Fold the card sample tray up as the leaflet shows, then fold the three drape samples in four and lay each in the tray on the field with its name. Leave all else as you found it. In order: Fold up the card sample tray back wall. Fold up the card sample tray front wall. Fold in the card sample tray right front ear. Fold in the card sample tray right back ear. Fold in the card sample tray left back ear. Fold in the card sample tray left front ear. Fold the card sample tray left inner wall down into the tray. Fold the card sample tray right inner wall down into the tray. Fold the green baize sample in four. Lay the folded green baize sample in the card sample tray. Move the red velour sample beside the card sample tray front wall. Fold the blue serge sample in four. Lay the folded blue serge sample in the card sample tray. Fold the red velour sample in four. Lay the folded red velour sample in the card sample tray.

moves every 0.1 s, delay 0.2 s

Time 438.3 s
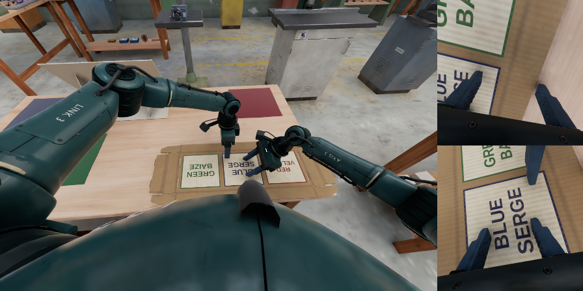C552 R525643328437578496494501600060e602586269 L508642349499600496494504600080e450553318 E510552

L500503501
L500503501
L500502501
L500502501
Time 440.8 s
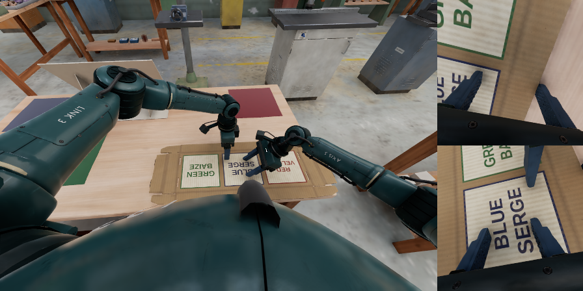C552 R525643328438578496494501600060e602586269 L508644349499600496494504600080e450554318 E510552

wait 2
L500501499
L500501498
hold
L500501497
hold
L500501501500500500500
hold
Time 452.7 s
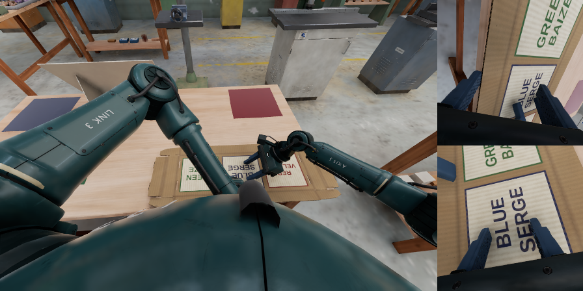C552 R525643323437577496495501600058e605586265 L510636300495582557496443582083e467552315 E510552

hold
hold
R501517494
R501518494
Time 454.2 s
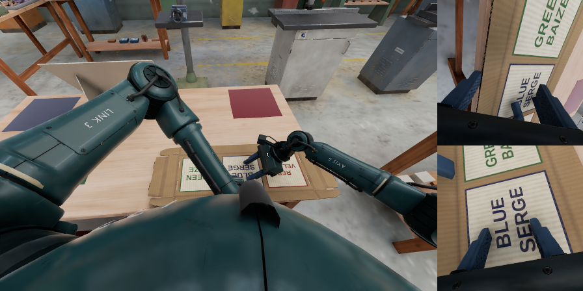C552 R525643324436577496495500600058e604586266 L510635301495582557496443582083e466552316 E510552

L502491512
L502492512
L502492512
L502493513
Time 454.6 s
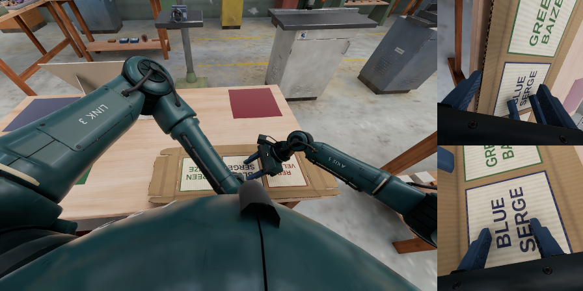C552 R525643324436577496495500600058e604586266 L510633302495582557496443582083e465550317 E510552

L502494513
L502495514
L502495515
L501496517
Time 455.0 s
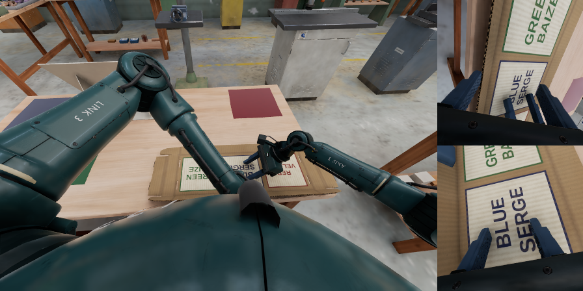C552 R525643324436577496495500600058e604586266 L510631304495582556496443582083e464548317 E510552

L501497518
L501499518
L501500518e500496500
L501501518e499495501
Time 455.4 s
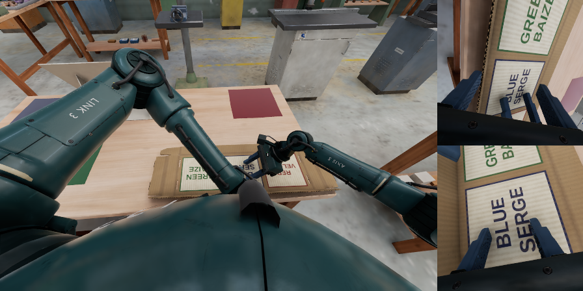C552 R525643324436577497495500600058e604586266 L510630306495583556496444583083e462547318 E510552

L500502518
L500503518
L500504518
L500505517
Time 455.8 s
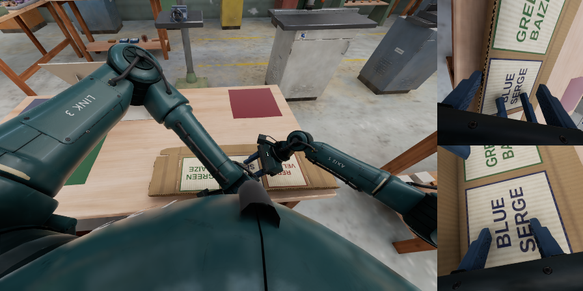C552 R525643324436577497495500600058e604586266 L510630309495583555496444583082e461545318 E510552

L500506516
hold
L499504512
hold
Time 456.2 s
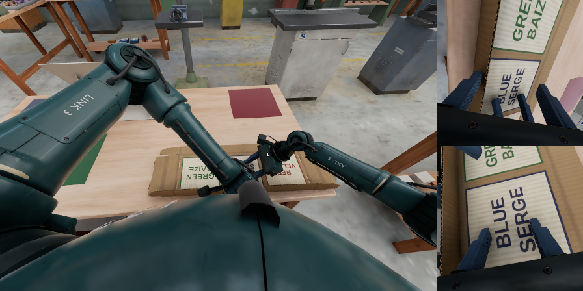C552 R525643324436577497495500600058e604586266 L510631311496583556496444583082e460545319 E510552

hold
hold
L499503512
L499503514
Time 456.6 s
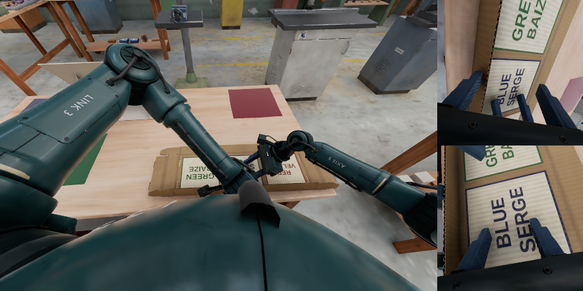C552 R525643324436577496495500600058e604586266 L510631312496583556496444583081e460545319 E510552

L499503516
L498503516
L498503516
L498502516
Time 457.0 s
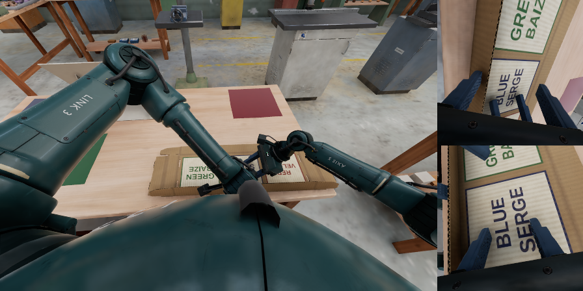C552 R525643324436577496495500600058e604586266 L510631313496583556496444583082e459545319 E510552

hold
hold
hold
L499500507
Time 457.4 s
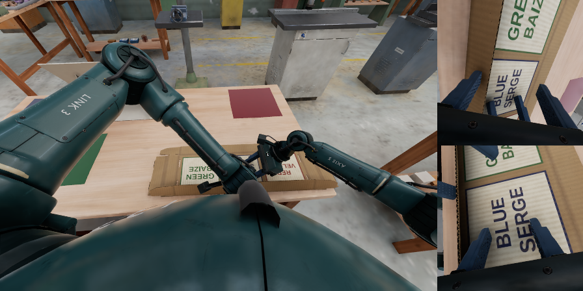C552 R525643324436577496495500600058e604586266 L510632314496583556496444583082e458545319 E510552

L499498503
L499498498
L499498495
L499499494
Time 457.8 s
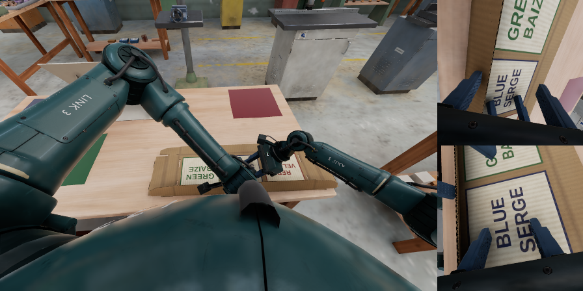C552 R525643324436577496495500600058e604586266 L510631314496583556495444582082e459545319 E510552

L499499493
L500499492
L500498492e509499498
hold
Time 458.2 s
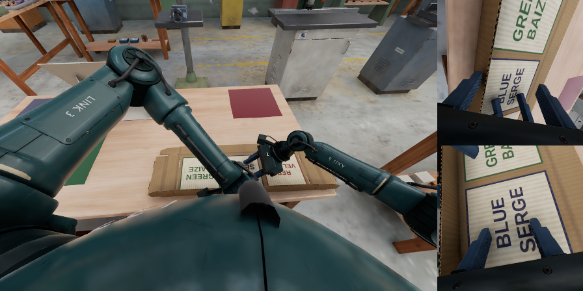C552 R525643324436577496495500600058e604586266 L510630310496582558495442582081e461546318 E510552

L501499499
hold
hold
hold
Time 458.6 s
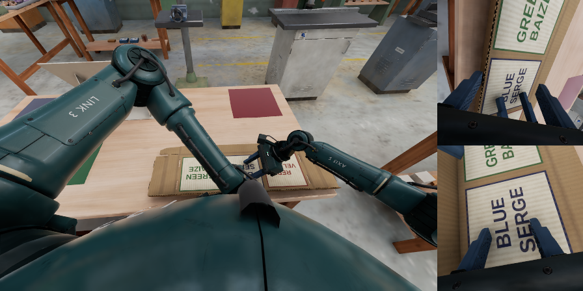C552 R525643324436577496495500600058e604586266 L510629307495581558495442581080e463545317 E510552

R501517493
R501512493
R501509493
R501506493 L500500502
R501505494
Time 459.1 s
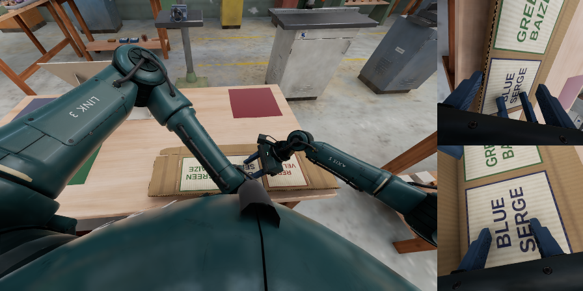C552 R525643323437577496495500600058e605586265 L510629307495581558495442581080e463545317 E510552

R501504496
hold
hold
hold
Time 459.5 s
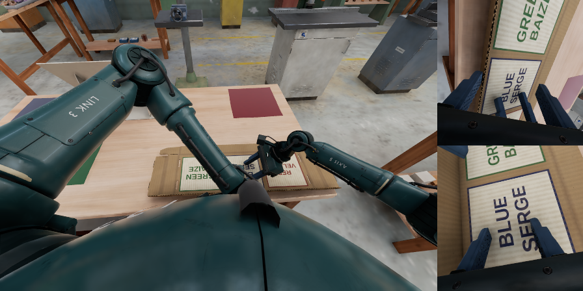C552 R525643322438578496494500600059e605586265 L510629307495581558495442581081e463545317 E510552

R500504498500500499471
R500503498
hold
R500502500500499500500
hold
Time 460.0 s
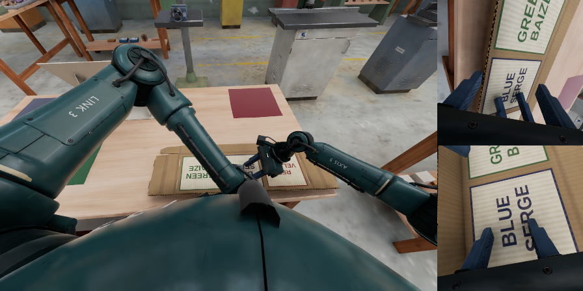C552 R525643322438579496494501600047e605585265 L510629307495581558495442581080e463545317 E510552

hold
hold
R500501501
hold
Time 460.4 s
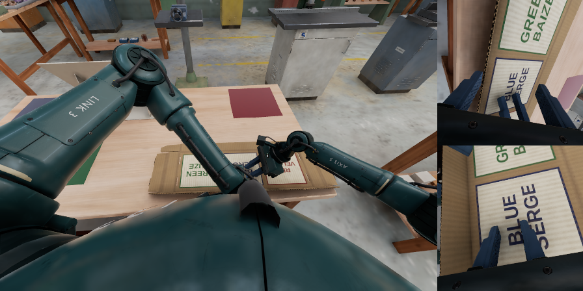C552 R525643322438579495493501600030e605585265 L510629307495581558495441581080e463545317 E510552

hold
R500501500
hold
hold
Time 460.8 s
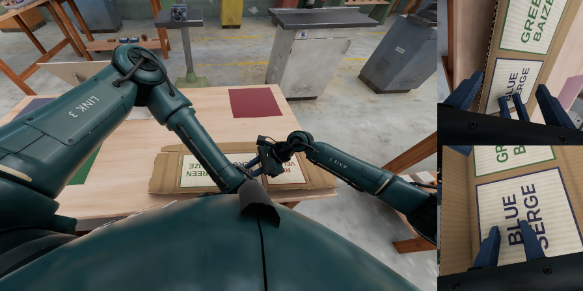C552 R525643322438579495494501600030e605585265 L510629307495581558495441581080e463545317 E510552

hold
R500503500
R500506500
R500509500
R500512500
R500514500
R500516500
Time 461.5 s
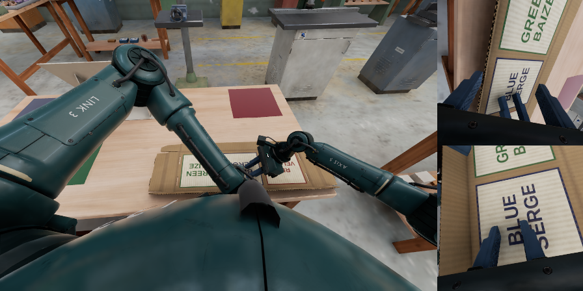C552 R525643322438578495493501600030e605586265 L510629307495581558495441581080e463545317 E510552

hold
R500517500
hold
hold
L499503507492502500500
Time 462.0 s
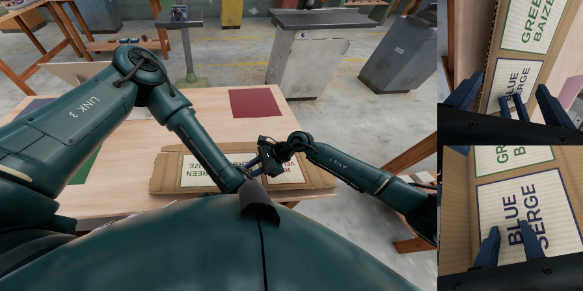C552 R525643322437578495493501600030e605586266 L510629307495581559495441581080e463546318 E510552

R500518500 L499505511486503500500
L499505514489502499500
L500503514
L500503514499500500500
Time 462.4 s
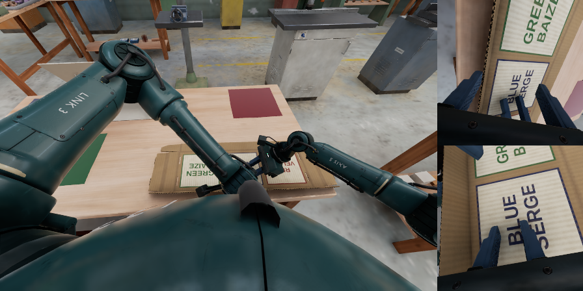C552 R526643322437577495493501600030e605586266 L510630309497587549497451587081e458544319 E510552

L500504515
L500505515
L500505515
L500506515
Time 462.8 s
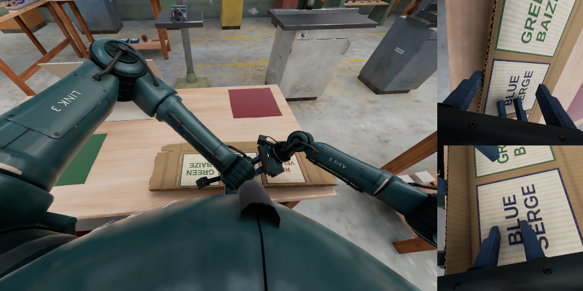C552 R525643323437577496494500600030e605586266 L510631313497589546497454589081e454544319 E510552

L500507514
L499509514
L498510514
L498509515
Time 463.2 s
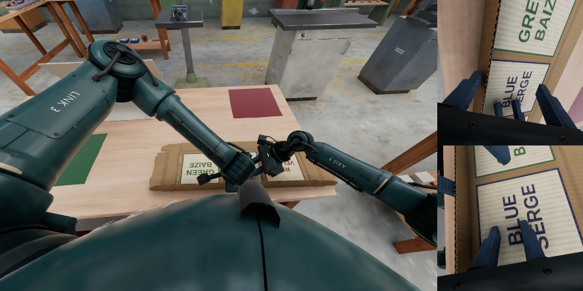C552 R525643323437577496494500600030e605586266 L510633316497589545498455589081e453544320 E510552

L498509515
R500519497
hold
hold
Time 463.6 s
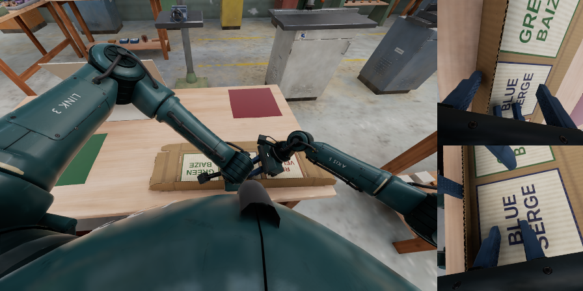C552 R525643324437577496494500600030e605586266 L510635317498590544498456590082e452546320 E510552

L498501509
L498498506
L498495501
L498492499e504493500
L499492496e505492500
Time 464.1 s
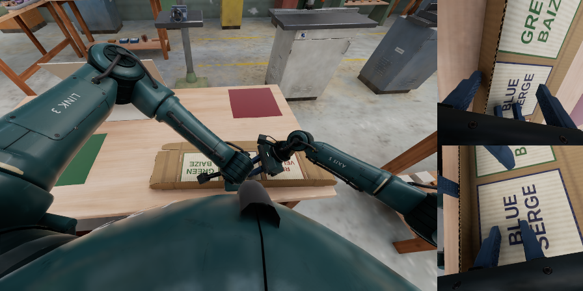C552 R525643324437577496494500600029e604586266 L510634316498590544497456590082e452545319 E510552

L500494493
L500496491
L501496490
L501498494
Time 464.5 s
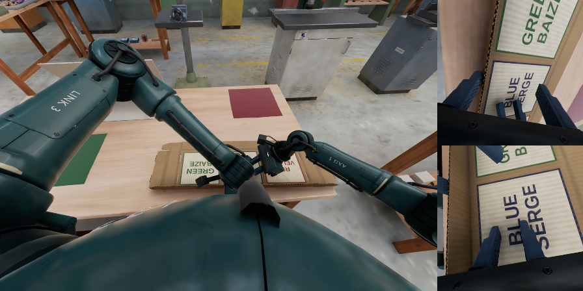C552 R525643324437577496494500600029e605586266 L509632313497589546497454589080e454544319 E510552

hold
hold
hold
hold
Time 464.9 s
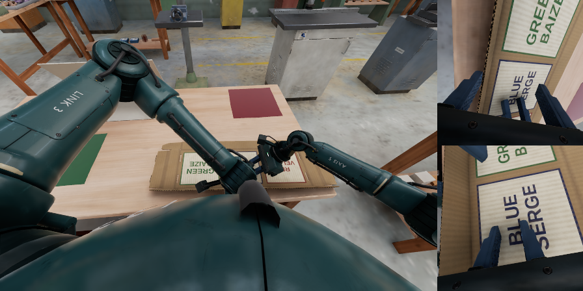C552 R525643324437577496494500600029e604586266 L510631310497588547497453588080e455544319 E510552

hold
L500501502
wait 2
R500506498499501498500
R500510495499501497500
R499508495499501496500
R499506496499501496500
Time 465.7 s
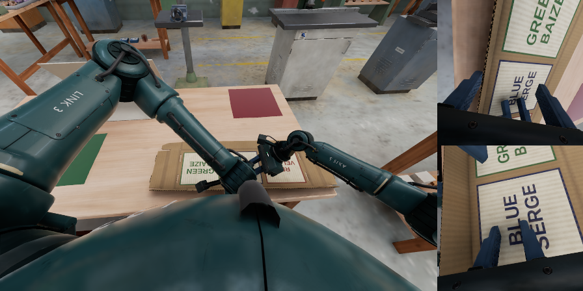C552 R525643323437578496495501600030e605586265 L509631310497588547497453588080e455544319 E510552

R499505500
R498506504499500499500
R498506509
R499507511
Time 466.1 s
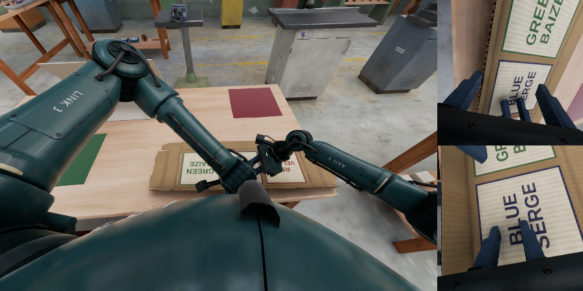C552 R525643323440580497496501600030e605585266 L509631310497588547497453588080e455544319 E510552

R500509508
R501511504
R501513502
R501515501
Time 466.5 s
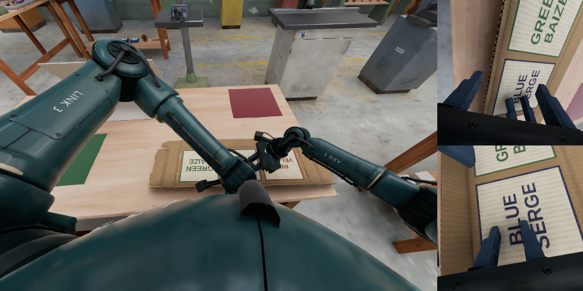C552 R525643326439579496496502600030e602585268 L509631311497588547497453588080e455544319 E510552

R501516501
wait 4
R501517501
hold
R501518502
hold
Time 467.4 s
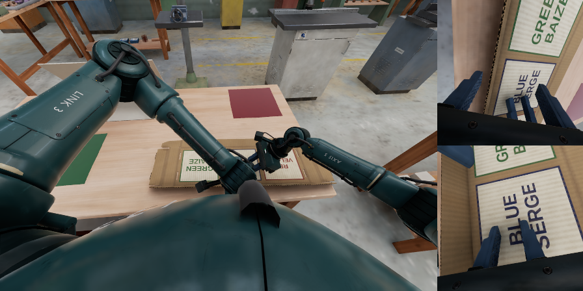C552 R525643327439579496496501600030e602586269 L509631311497588547497453588080e455544319 E510552

hold
hold
R501517501
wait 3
R501504501500500499500
R501505500499500498500
R502502498
R502497497500501498500
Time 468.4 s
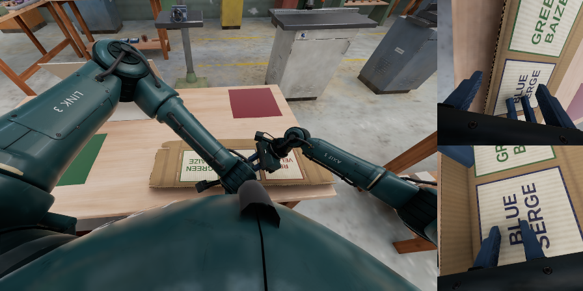C552 R525643326439579496496501600030e603586268 L510631311497588547497453588080e455544319 E510552

R502492497
R500489498 L500501500
R500493499
hold
